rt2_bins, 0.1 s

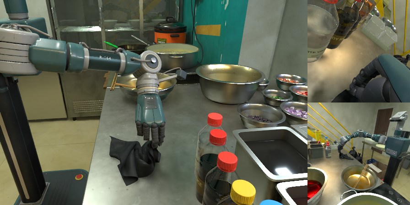R 541 -478 885, 1 0 -100, 0 -100 0, 0, tips 16 41 124, 23 45 124, 7 49 126, -10 40 60, -21 39 55. Camera 474 -988 1253, 10 90 -43, 99 -12 0

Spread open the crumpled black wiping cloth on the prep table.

0 124 130 146 128 128 128 255 128 128 128 128 128 128 128 128 128 128 128 128 128 128 128
